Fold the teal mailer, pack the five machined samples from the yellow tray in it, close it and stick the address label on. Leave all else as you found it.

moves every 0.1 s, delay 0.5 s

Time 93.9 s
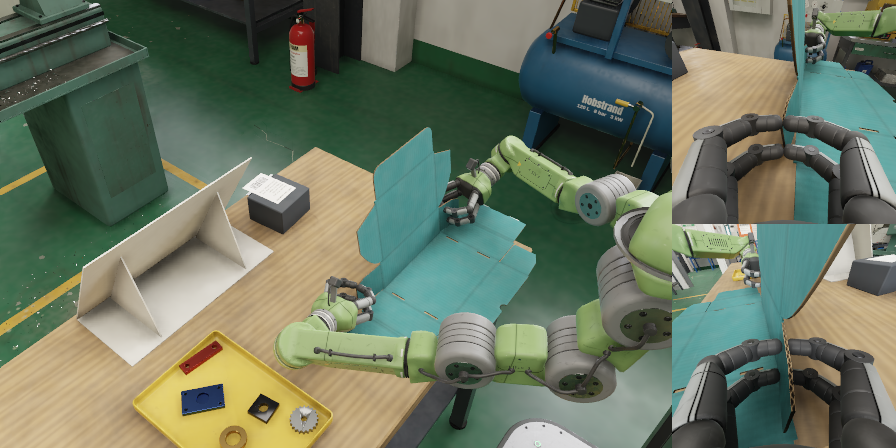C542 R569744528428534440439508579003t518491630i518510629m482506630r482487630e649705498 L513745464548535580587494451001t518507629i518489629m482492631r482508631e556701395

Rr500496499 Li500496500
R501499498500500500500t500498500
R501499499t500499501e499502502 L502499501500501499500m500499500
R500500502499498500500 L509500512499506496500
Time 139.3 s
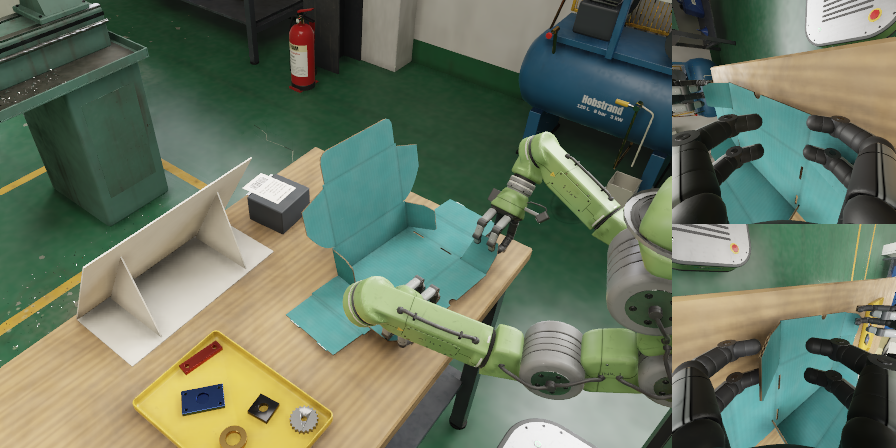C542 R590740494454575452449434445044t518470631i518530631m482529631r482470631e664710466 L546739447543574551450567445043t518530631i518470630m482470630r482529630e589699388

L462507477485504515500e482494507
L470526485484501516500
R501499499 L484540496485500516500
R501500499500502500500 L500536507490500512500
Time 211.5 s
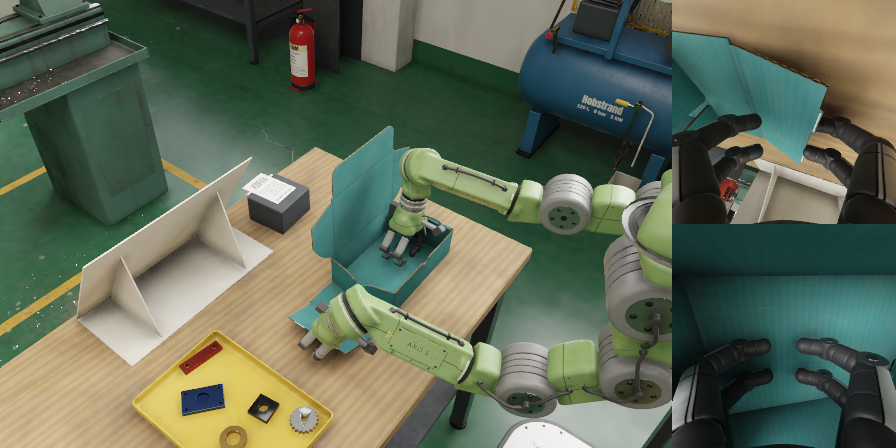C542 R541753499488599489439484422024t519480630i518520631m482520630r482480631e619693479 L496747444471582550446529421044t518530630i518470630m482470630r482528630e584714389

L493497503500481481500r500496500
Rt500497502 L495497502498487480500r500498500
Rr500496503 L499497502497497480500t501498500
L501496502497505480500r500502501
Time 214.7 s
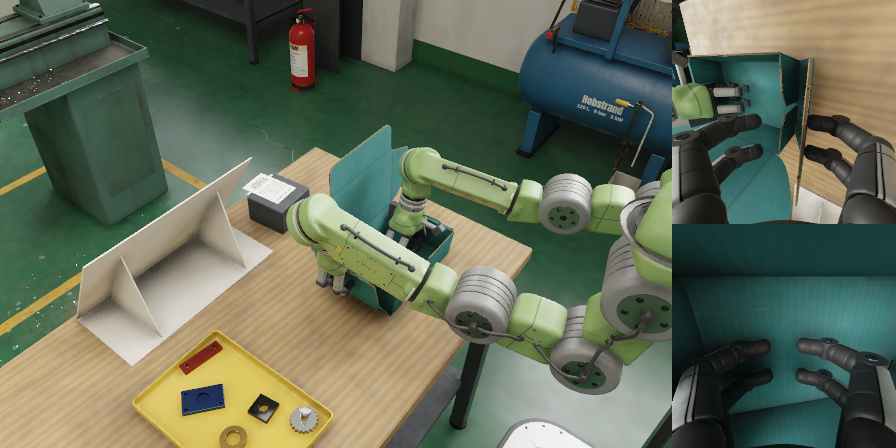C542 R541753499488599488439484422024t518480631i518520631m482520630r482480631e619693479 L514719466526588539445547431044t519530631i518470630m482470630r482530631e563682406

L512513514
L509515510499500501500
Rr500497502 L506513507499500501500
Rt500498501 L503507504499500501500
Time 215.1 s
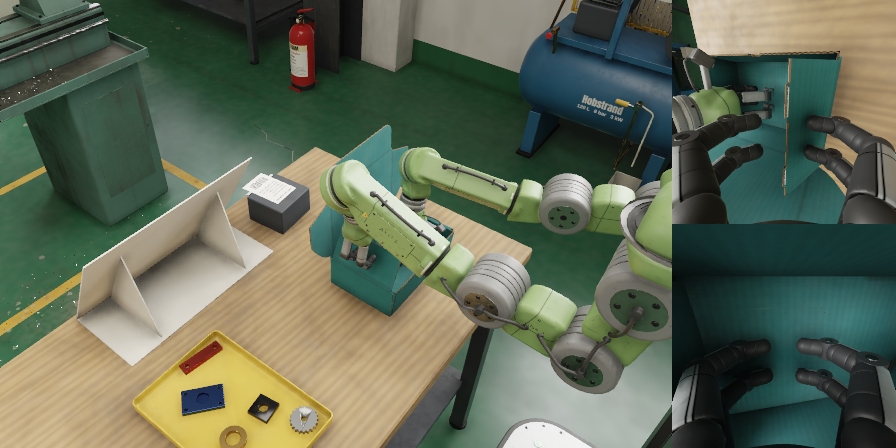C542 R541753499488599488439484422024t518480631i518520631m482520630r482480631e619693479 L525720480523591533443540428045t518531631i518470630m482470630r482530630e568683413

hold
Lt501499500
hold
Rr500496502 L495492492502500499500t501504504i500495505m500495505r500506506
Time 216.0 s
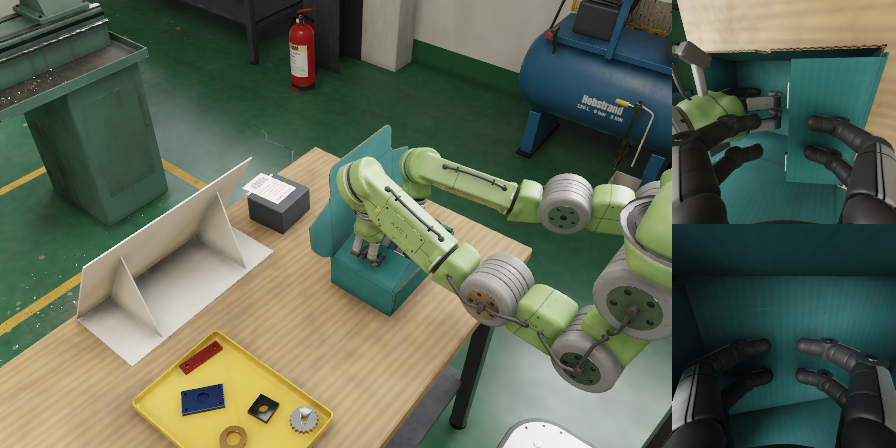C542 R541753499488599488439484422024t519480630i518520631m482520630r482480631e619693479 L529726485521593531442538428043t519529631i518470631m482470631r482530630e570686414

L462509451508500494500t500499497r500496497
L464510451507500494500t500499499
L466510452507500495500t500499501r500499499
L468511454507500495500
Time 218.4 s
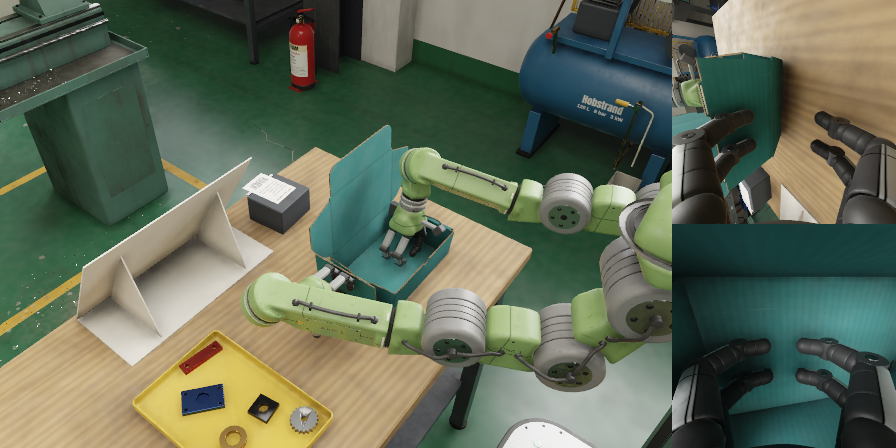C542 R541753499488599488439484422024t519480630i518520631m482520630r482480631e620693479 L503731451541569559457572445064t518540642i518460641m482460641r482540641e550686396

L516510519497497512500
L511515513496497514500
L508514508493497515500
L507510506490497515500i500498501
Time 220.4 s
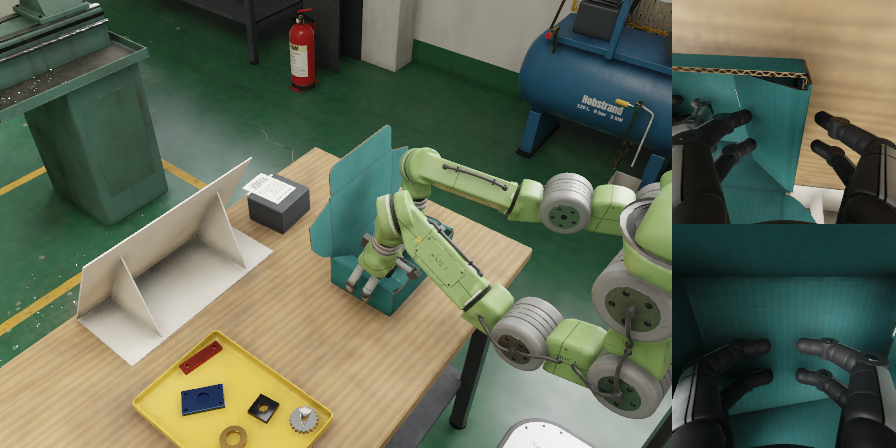C542 R541753499488599488439484422024t519480630i518520631m482520630r482480630e619693479 L522740470484596522438508422067t518540642i518458642m482460641r482540641e584702404

Rt499498502 L504516495503501497500t500497496m500504493r500496493
L500514493505501496500m500505495r500495495
L497511493t500499498m500505497r500495497
L497508494501500500500t500498497m500505499r500495499
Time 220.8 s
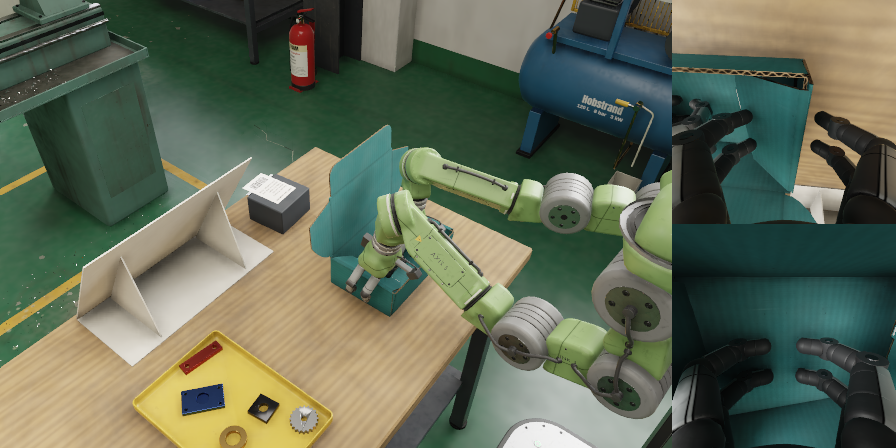C542 R541753499488599488439484422024t519480630i518520631m482520630r482480630e619693479 L522740470483596522438507422064t518539640i518458641m482462639r482538639e585702404

L498504494497499503500t500497497m500499500r500495500
L500503494493499505500t500497498m500499500r500495500
L500502496494499505500t500497499r500495500
L500501498t500497500r500495501
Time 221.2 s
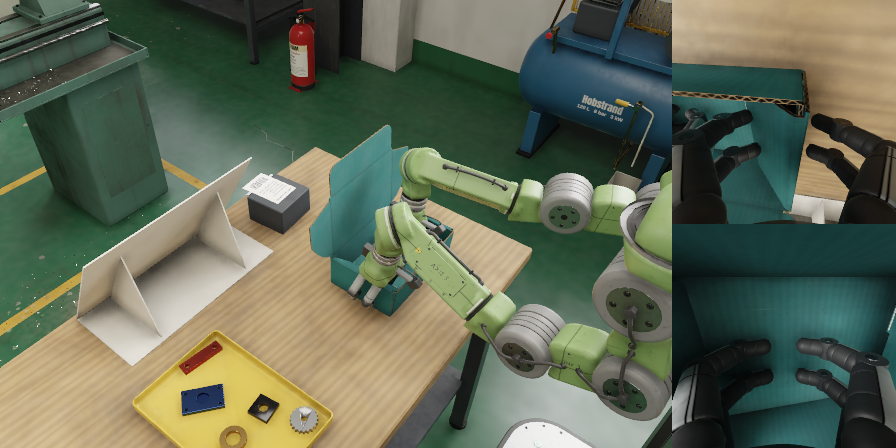C542 R541753499488599488439484422024t518480630i518520631m482520630r482480630e619693479 L523745468487596526438512423060t518535634i518458641m482468631r482532631e585705401

Lt500498500r500495500
Lr500495500
Rr500495503 Lt500499500r500495500
Rt501498503 Lt500496500r500495500
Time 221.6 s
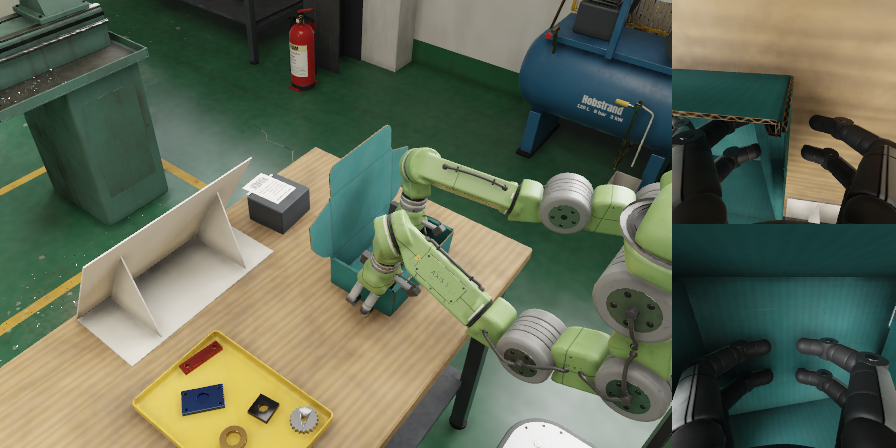C542 R541753499488599488439484422024t518480630i518520631m482520630r482480630e619693479 L522748466483596521438507422056t518532631i518459641m482467631r482525630e587706401

Lt500493500r500495500
Lr500495500
L500500499r500495500
Lr500495500
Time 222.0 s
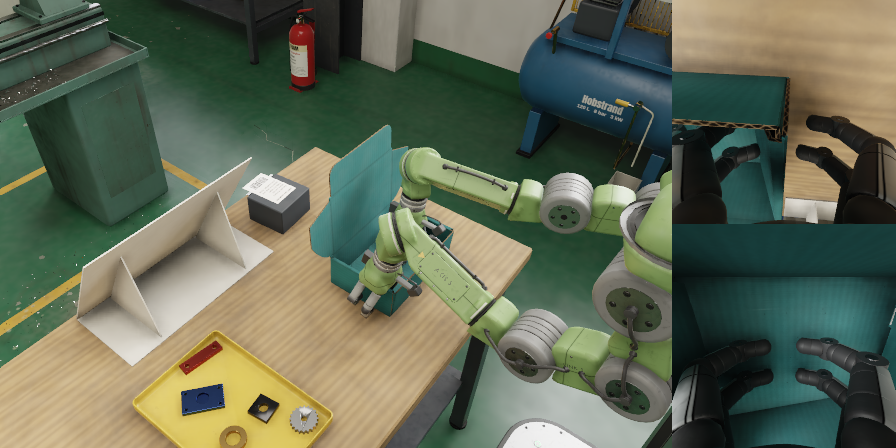C542 R541753499488599488439484422024t518480630i518520631m482520630r482480630e619693479 L522748465482596521438505421054t518529631i518459641m482467631r482520631e587706401

Lr500495500
R502502498t500501501i500497500m500498500r500501501 Lt500504500r500495500
R501483498t500504500i500495500m500495500r500505500 Lr500495500
R498461498499500501500i500495500 Lt500502499i500505499m500504499r500498498
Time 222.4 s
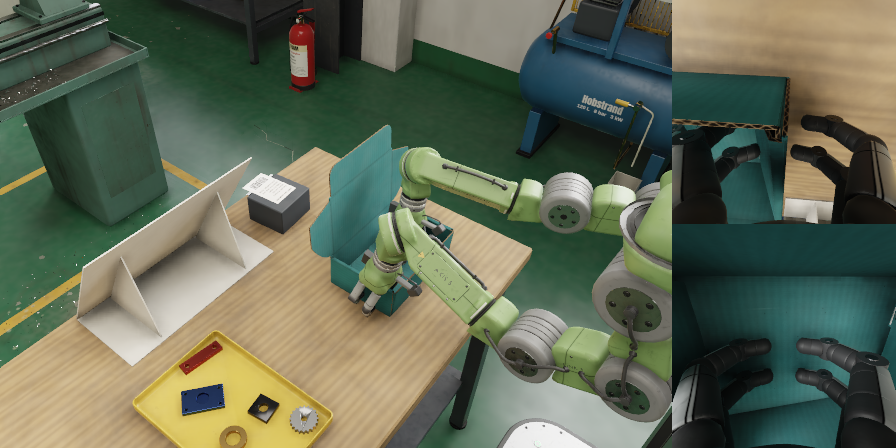C542 R541753499488599488439484422024t519480631i518520631m482520630r482480631e619693479 L522748465482596521438505421047t518523631i518459641m482467631r482514631e587706401

R493445497499500503500t500504499i500495500m500495500r500506499 Lt500494497i500516497m500512496r500491494
R490446494498500504500t500503500i500495500m500495501r500506500 Lt500488495i500528493m500520492r500484488
R482452487495500506500t500503500i500495500m500495500r500505500 Lt500486494i500532489m500524489r500480485
R474461481493500507500t500503500i500495500m500495500r500505500 Lt500491496i500526491m500521491
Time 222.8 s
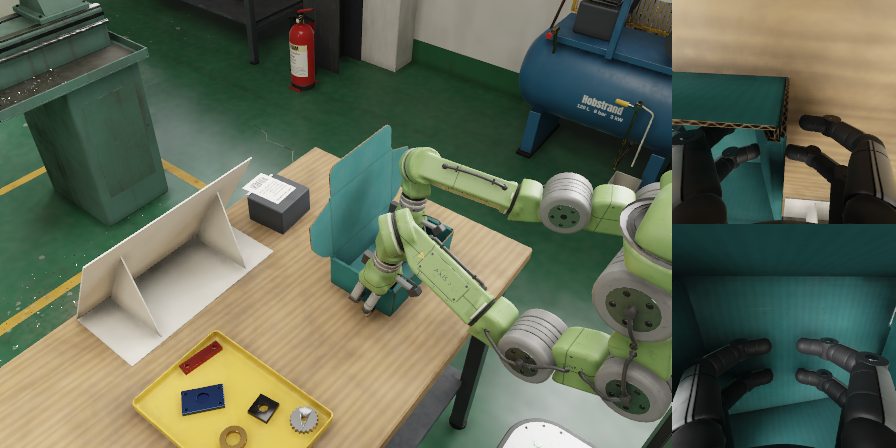C542 R541752499489599488439484422022t519481631i518519631m482519630r482480631e619692479 L522748465482596520438505421049t518524631i518459641m482467631r482509631e587706401

R466475474491500508500t500504500i500495500m500495500r500505500 Lt500497499i500521492
R461488469490500508500t500504500i500495500m500495500r500505500 Li500513495m500515493
R460497466490500508500t500504500i500495500m500495500r500505500 Lt500493499i500509490m500519492r500478487
R462501466492500508500t500504500 Lt500491498i500510484m500520492r500476487
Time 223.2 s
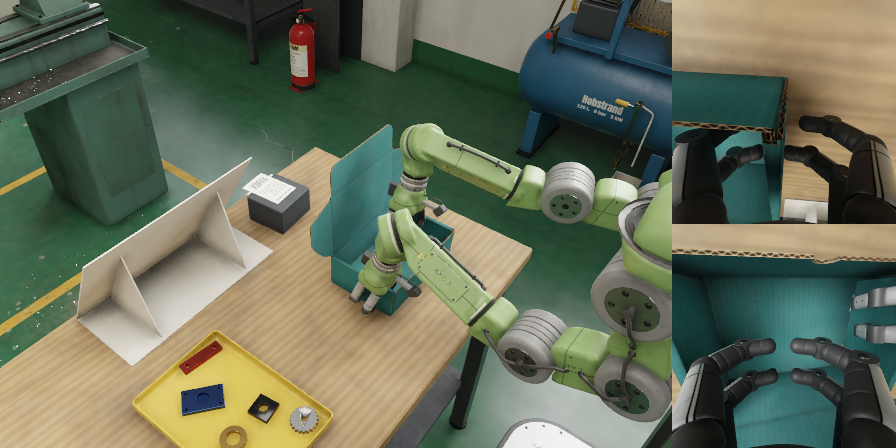C542 R538733497484598486440479423011t519486631i518513631m482513631r482487631e617683479 L522748465482596520438505421029t518517627i518471639m482473629r482507630e587706401

R470515468494500506500t500505500 Lr500476486
R478526472t500503498i500495497m500494497r500506497 Li500510488m500522489r500477484
R488522483t500508493i500485490m500485490r500515490 Li500510492r500477483
R496509494t500513489i500478483m500478483r500522483 Lr500477482
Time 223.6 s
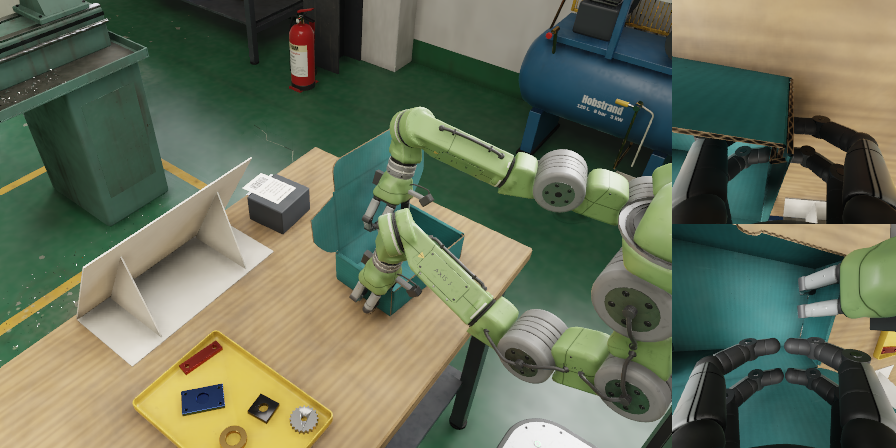C542 R523723486475593474443464426000t519490631i518507631m482507631r482493631e609677479 L522748465482596520438505421008t518511625i518487635m482481626r482503627e587706401

Rt499514489i500478482m500477481r500524481 Lt500495496i500510493m500523487
R502500500i500478483m500477483 Li500510494
R502500501500501501500t500514490r500523483
R503502505500507500500 Li500509495r500477481
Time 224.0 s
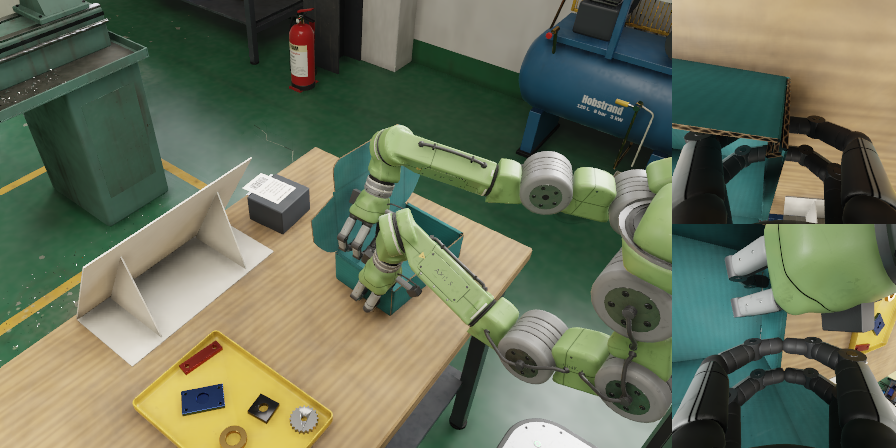C542 R511730473470590467445456429000t519493631i518505631m482506631r482494632e604679476 L522748465481596521438505421006t518506626i518484629m482480629r482501630e587706400

R503503509500512500500
R502506507500510500500r500523482
R501509503 Li500509496
R501510500 Lm500523486r500476480
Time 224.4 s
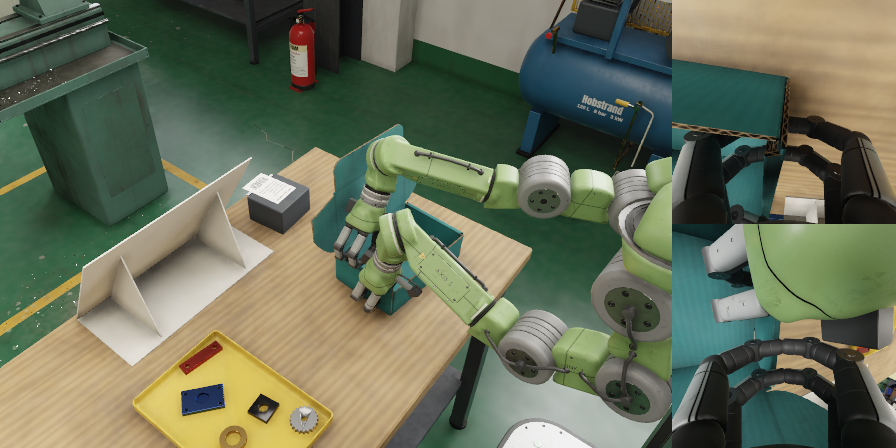C542 R510731473469589468445455429000t518494630i518504630m482505630r482495631e604680475 L522748465481596521438505422006t518506626i518484629m482480629r482501630e587706400

R501510500 Li500509496
R501512500500500500500 Lr500476479
R501513501
R502513501i500478485 Lt500496496m500523485
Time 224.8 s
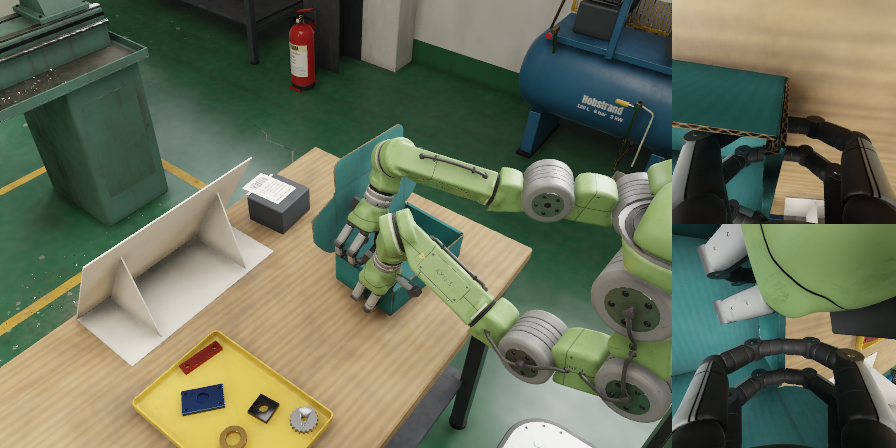C542 R511733476465589472437455436000t519494630i518504630m482505630r482495631e607682475 L522748465481596521438505422006t518506626i518484629m482480629r482501630e587706400

Ri500478485 Lr500476478
Li500509496
Li500508496
Lt500497497i500506497m500519489r500481484
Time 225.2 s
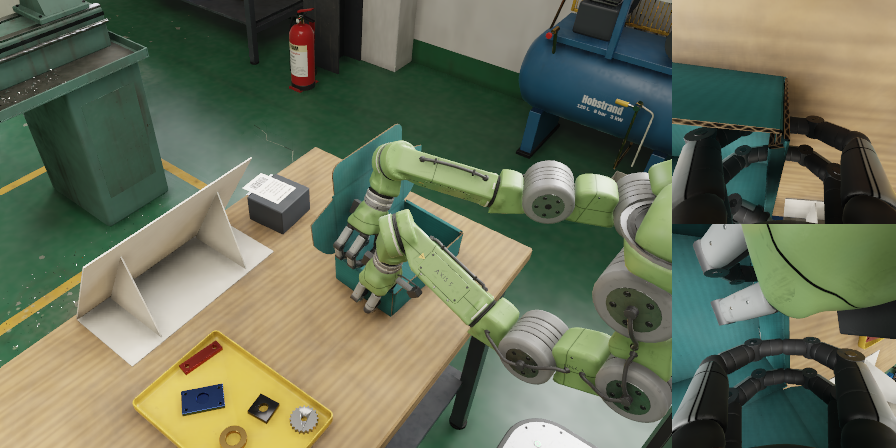C542 R510734475464589471438454437000t519495629i518504629m482505630r482495631e607683475 L522749465481596520438505421006t518505625i518483630m482480629r482501630e587706401

Lt500499499i500502499m500507497r500492495
R501513500 Lt500501500i500499500m500500501r500500501
Lt500502500m500499500r500501500
Lt500502500i500498500m500498500r500502500
Lt500502500i500498499m500498499r500502499
Lt500502500i500497500m500497500r500502499
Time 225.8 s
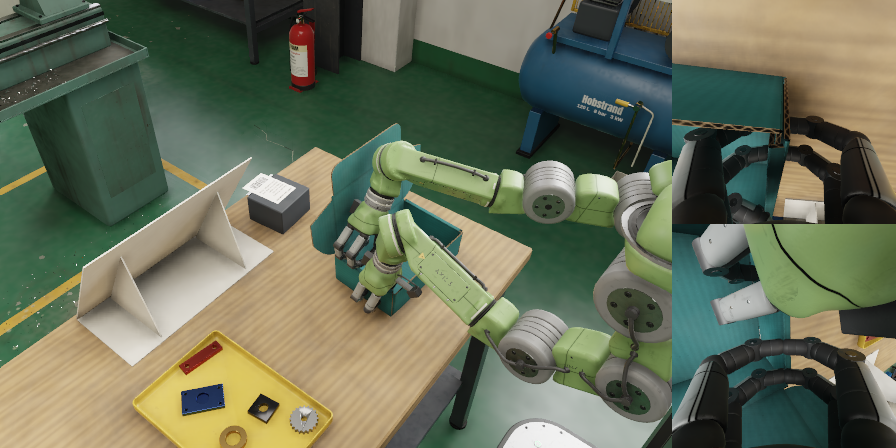C542 R510734476464589471438454437000t519495629i518505629m482505630r482495631e607683476 L522749465482596520438505421006t518505625i518483630m482480629r482501630e587706401

Lt500502500i500499500m500498500r500502499
Lt500502500i500501500m500501500
Lt500505502i500503500r500507500
Lt500505504i500504500m500503501r500511501
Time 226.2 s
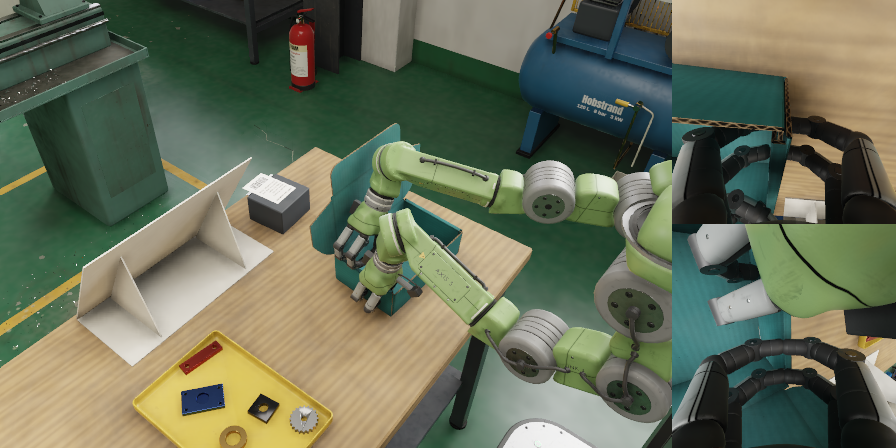C542 R510734476464589471438454437000t519495629i518505629m482505630r482495631e606683476 L522748465482596520438505421010t518507626i518481631m482478630r482504631e587706401

Lt500505504m500503501
R502512500 Lm500503501
Lm500503500
Lm500503500
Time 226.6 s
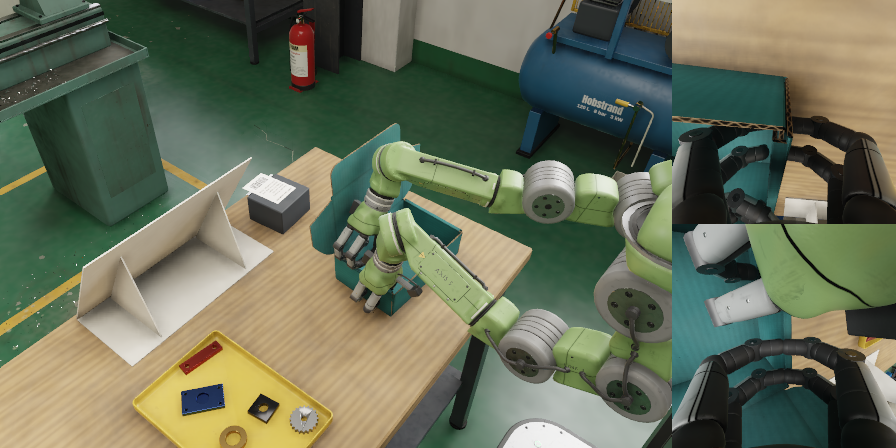C542 R510735476464589471438454437000t519495629i518505629m482505630r482495631e606683476 L522748465482596520438505421014t518511626i518481630m482477629r482507630e587706401

Lm500503500
Lm500503500
R503509500 Lt500498501m500501500r500497500
R509489505 Lt500496501r500495500
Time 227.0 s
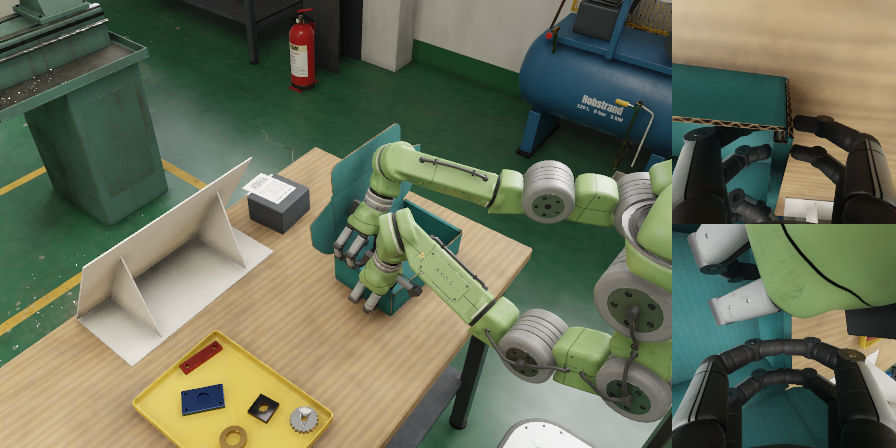C542 R510735476464589471438454437000t519495629i518505629m482505630r482495631e606683476 L522748465482596520438505421016t518516630i518483631m482480630r482516631e587706401

R518469511e512498503 Lm500500499r500495500
R532458519501500500500 Lt500496500i500499500r500495500
R548467524502500499500 Lt500497500i500499500r500495500
R557478527503501497500 Lt500497500r500495500
R559484527505502495500 L501499499500500500500t500497500r500495500
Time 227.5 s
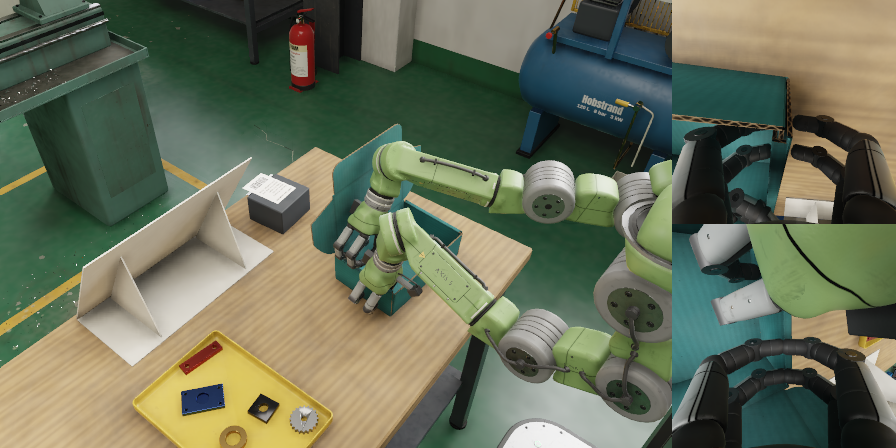C542 R512734477465589471437455437000t519494629i518504629m482505630r482495631e607683476 L522748465482596520438505421014t518514631i518483631m482481631r482514631e587706401

R559489528506504494500 L494500494500499500500t500499498i500505498m500505498r500496497
R559491529507504494500 L486501488500498500500t500494495i500514493m500514494r500489492
R560493530507505493500 L480501482500496500500t500489491i500521488m500521488r500483486
R561494531507506493500 L476500479500496500500t500488491i500518488m500521488r500482486
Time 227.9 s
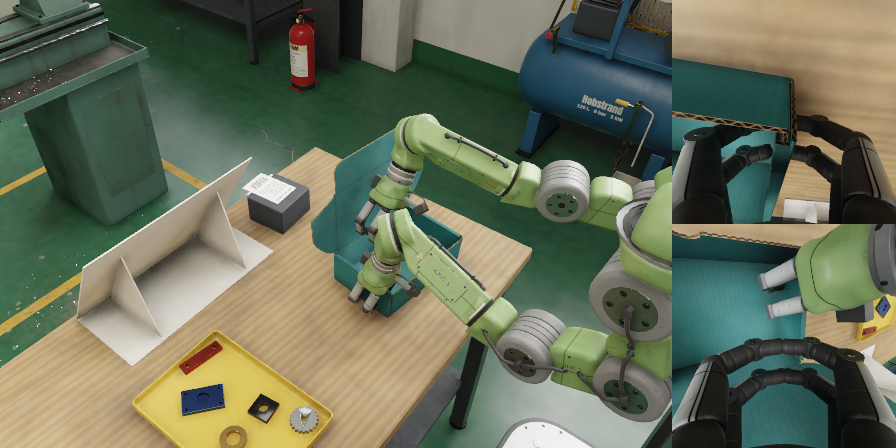C542 R528720486465590474436457436000t519494629i518504630m482505630r482495631e619684477 L522748465482596520438505421011t518510631i518483631m482480630r482508631e587706401

R559496533506507494500 L475499478500496500500m500520488
R555499535505508495500e516501500 L476499478500496500500e487505499
R553504538504510495500 L478499481500496501500
R552509541503511496500 L482499485500496501500i500519488
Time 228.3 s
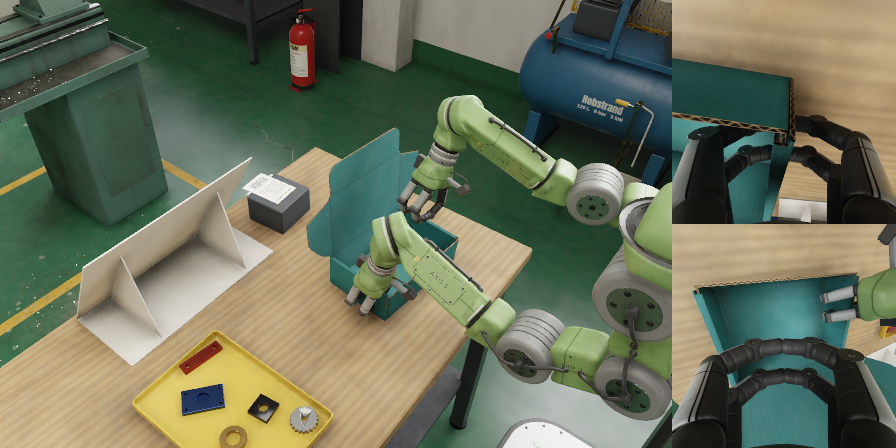C542 R552717498470594485429467437000t519494629i518504630m482505630r482495631e635685476 L517749461482596520440505420005t518509630i518487629m482483629r482505629e585706400

R551512543502511497500 L490499491
R546511541502511497500 L498499496
R530507527502508498500
R513503511
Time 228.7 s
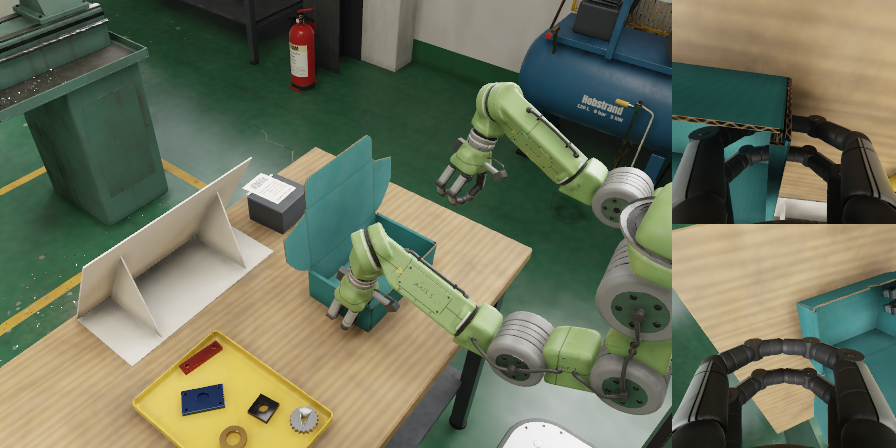C542 R574716513474597495420476444000t519494629i518504630m482505630r482495631e647687475 L507748452481596519445506417005t518508629i518487629m482483629r482505629e580707399

R503500501
hold
Lt500492494i500515492m500515492r500485490
Lt500497498i500506498m500506498r500494497
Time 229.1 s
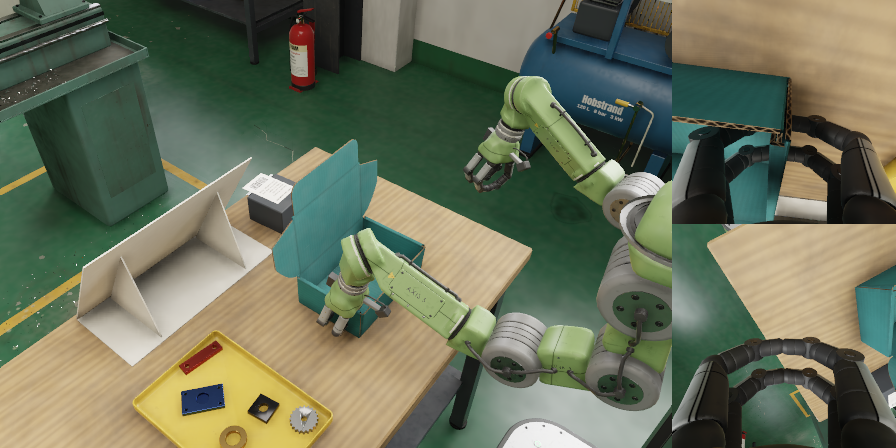C542 R591721528477597501413479456000t519494629i518504630m482505630r482495631e653690477 L504748450480596518446505416005t518508629i518487629m482484629r482505629e579707399

Lt500501500i500500501m500499500r500500501
Li500499500r500501500
Lt500502500i500498500m500498500r500502500
Lt500502499i500497499m500498499r500503499
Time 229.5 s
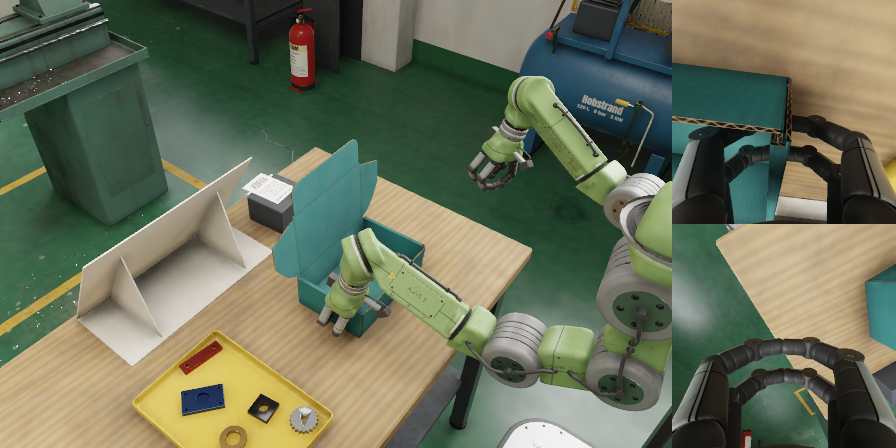C542 R591721529477597502412480456000t519494629i518504630m482505630r482495631e654690477 L504748450480596518446505416005t518508630i518487629m482483630r482505629e579707399

Lt500508501i500494500m500494500r500508500
Lt500513501i500488501m500488501r500516501
Lt500517502i500484503m500484507r500520502
Lt500516503i500485506m500486509r500519502
Lt500510502i500491504m500492506
Lt500504500i500498499m500498500
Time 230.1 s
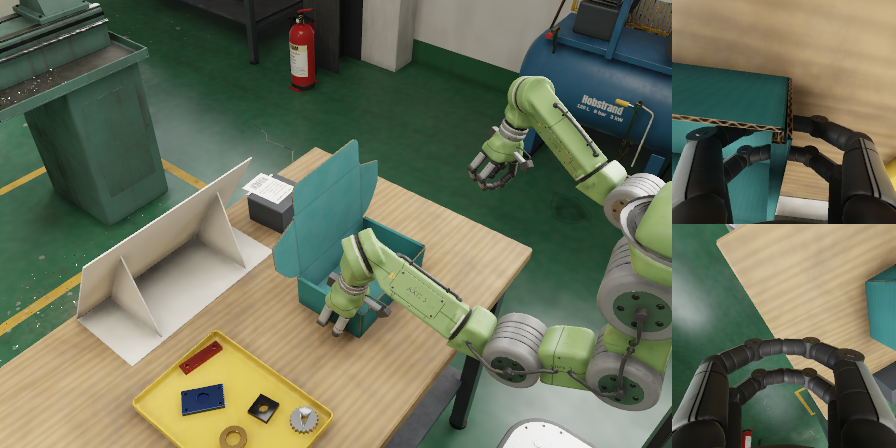C542 R591721529477597502412480456000t519494629i518504630m482505630r482495631e653690477 L504748450480596519446505416011t518511629i518484629m482481629r482508629e579707399

L501496499t500501499m500502496
L502479498m500504495
L504460495499500499500
L503450491498500498500
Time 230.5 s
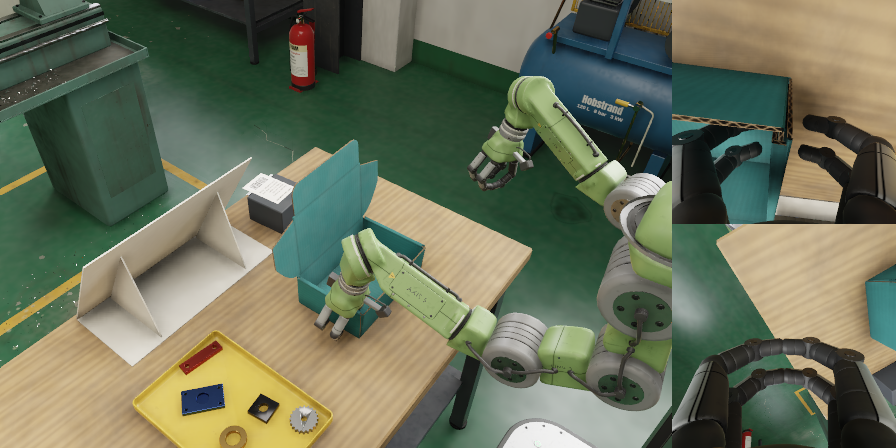C542 R591721529477597502412480456000t519494629i518504630m482505630r482495631e653690477 L504748450480596519446505416043t518529632i518469633m482466636r482527631e579707399

L500451486497499496500m500500499
L492460475497496494500
L486471465497492493500
L480483457497488494500
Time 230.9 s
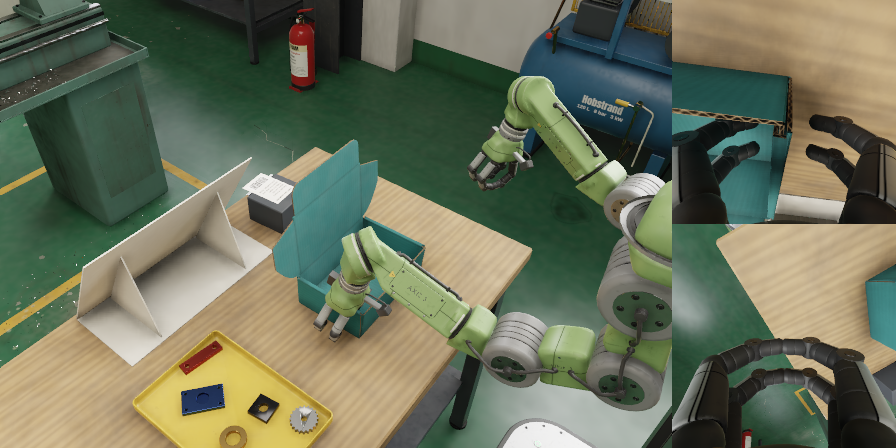C542 R591721529477597502412480456000t519494629i518504630m482505630r482495631e653690477 L504743450480596519446505416049t518533632i518467632m482466633r482533631e579704399

L478491454498486496500
L477496452498485497500
L478498452499485497500
L478499451499485498500
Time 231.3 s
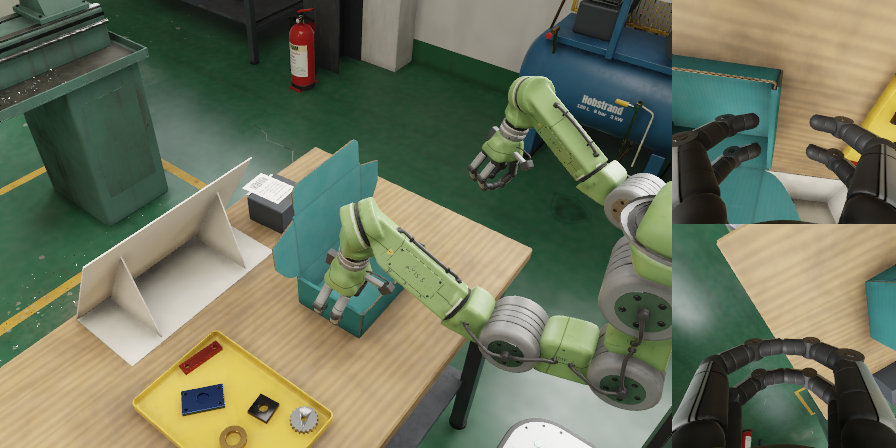C542 R591721529477597502412480456000t519494629i518504630m482505630r482495631e653690477 L503726442485598515450505414050t518533632i518467632m482467632r482533631e573693399

L480500454499485499500
L487500469499490500500
hold
hold
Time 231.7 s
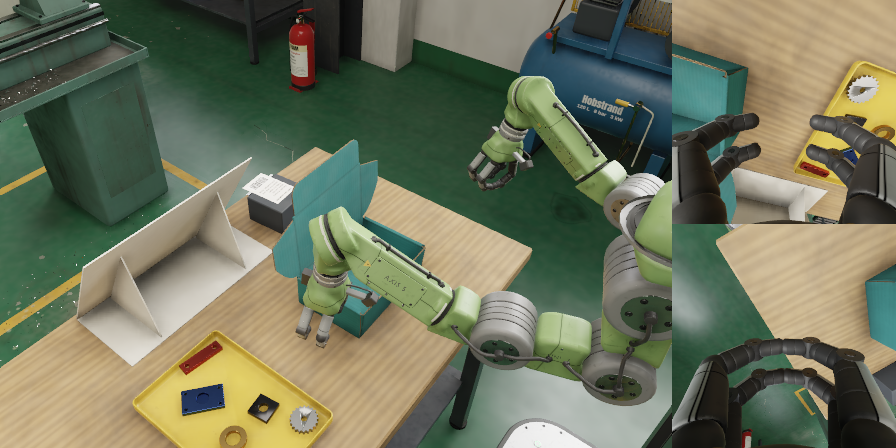C542 R591721528477597502412480456000t519494629i518504630m482505630r482495631e653690477 L493723423489599510468506405050t518533632i518467632m482467632r482533631e567687394

hold
hold
hold
hold
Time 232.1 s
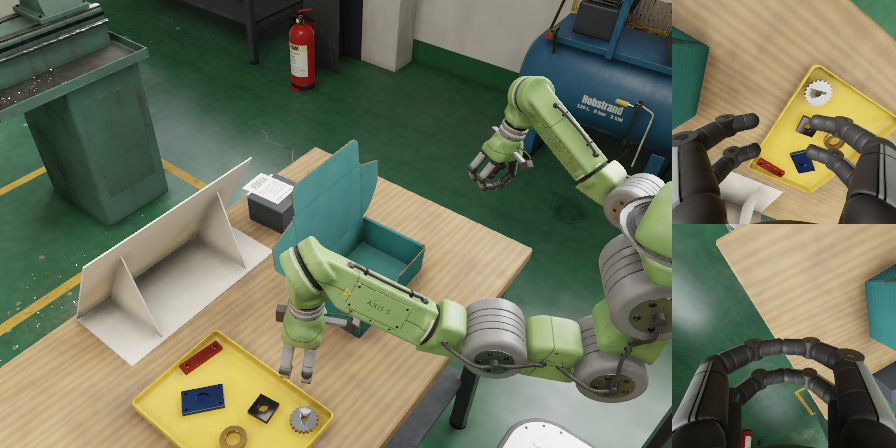C542 R591721528477597502412480456000t519494629i518504630m482505630r482495631e654690477 L486723408490599508484506401050t518533632i518467632m482467632r482533631e563686389

L502499500
L502499500
hold
hold
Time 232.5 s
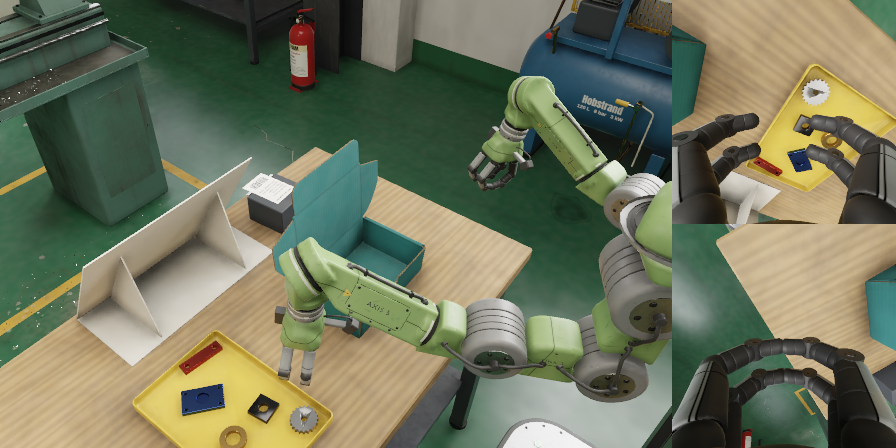C542 R591721529477597502412480456000t519494629i518504630m482505630r482495631e653690477 L486723408489599507484505401050t518533632i518467632m482467632r482533631e564686390

B500503500
B502513501
B504527502
B505541503
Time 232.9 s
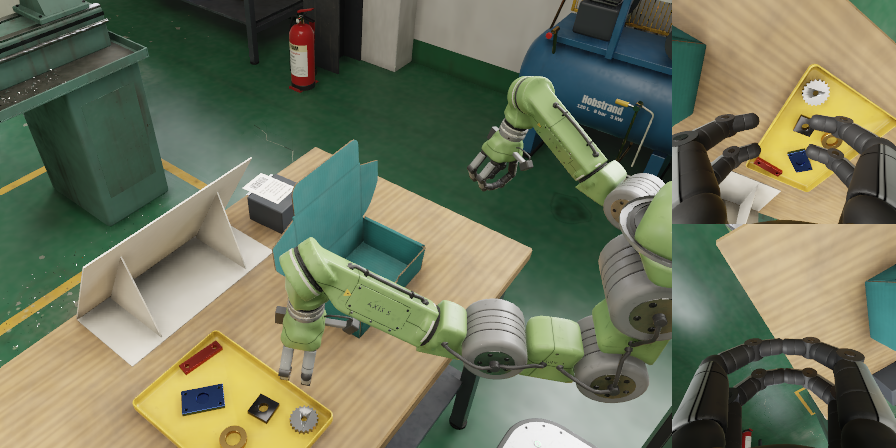C542 R591721528477597502412480456000t519494629i518504630m482505630r482495631e653690477 L486723408489599507484505401050t518533632i518467632m482467632r482533631e564686390

B506551503
B507556503
B507556503
B506550503
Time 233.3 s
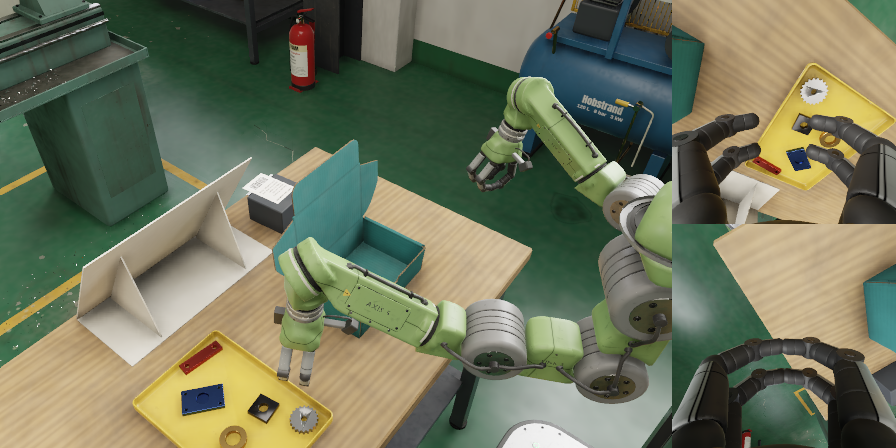C542 R589721526477597501413479456000t519494629i518504630m482505630r482495631e650690473 L484722406488599506485505401050t518533632i518467632m482467632r482533631e560686386

B505541503
B504529502
B502514501
hold
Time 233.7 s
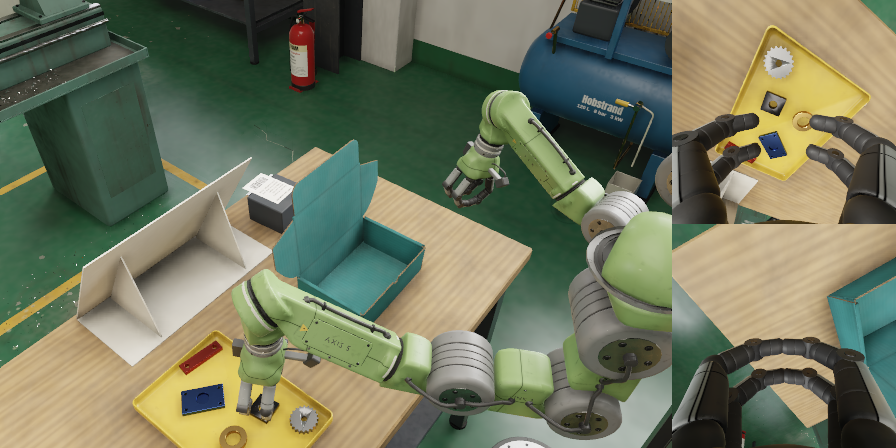C542 R570721508478597502413481455000t519494629i518504630m482505630r482495631e633690458 L466723387489599507486506401050t518533632i518467632m482467632r482533631e545686370

hold
hold
hold
hold
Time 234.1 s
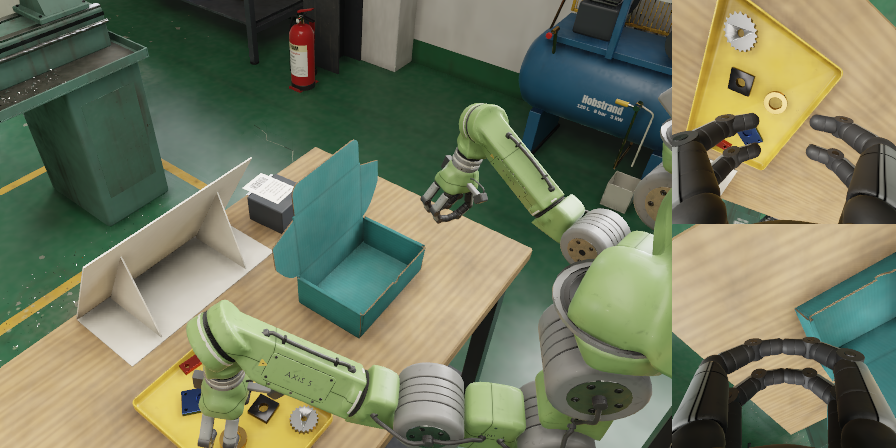C542 R560721499478597502413481455000t519494629i518504630m482505630r482495631e624690449 L457723377489599507486506401050t518533632i518467632m482467632r482533631e536686360

hold
hold
hold
hold
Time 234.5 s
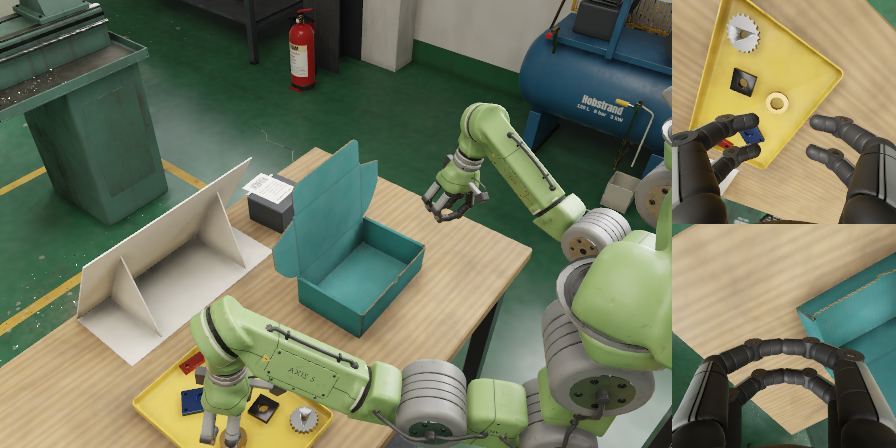C542 R561721500477597501413480455000t519494629i518504630m482505630r482495631e624690449 L458722378489599507486505401050t518533632i518467632m482467632r482533631e536686361

L500506504500490498500t500499499i500501499m500501499r500499499
L497514508499479496500
L496519509499474495500
L497520509499474496500
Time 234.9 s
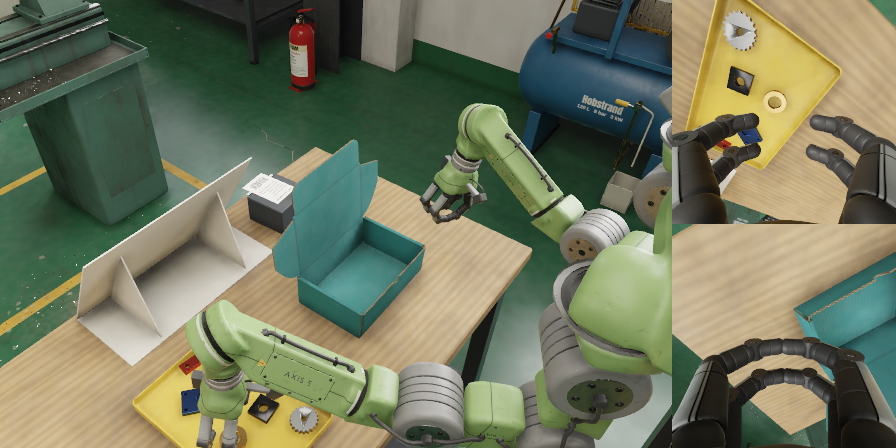C542 R560721500477597501413480455000t519494629i518504630m482505630r482495631e624690449 L458723378489599507486505401050t518533632i518467632m482467632r482533631e536686361

L497523509499474497500
L497525509498475497500
L497532507498477497500
L498537506499482498500
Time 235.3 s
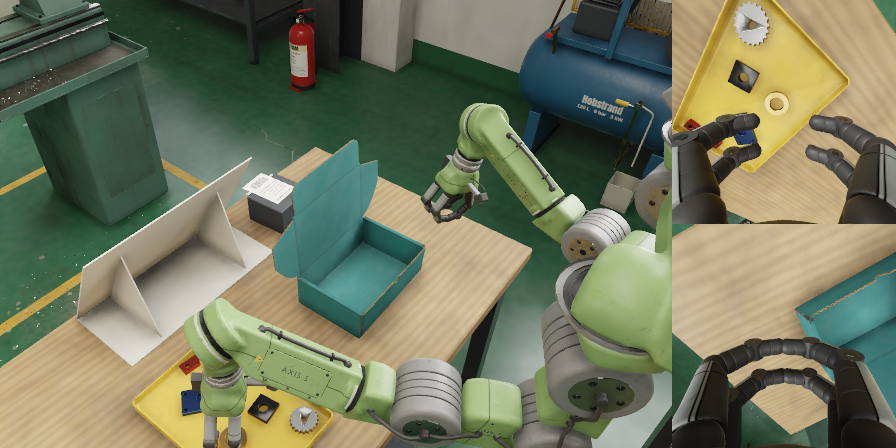C542 R561721500477597501413480455000t519494629i518504630m482505630r482495631e624690449 L456728380493600504509504401048t518532631i518468631m482468631r482532631e534686362

L499527503499490500500
hold
hold
L502498500
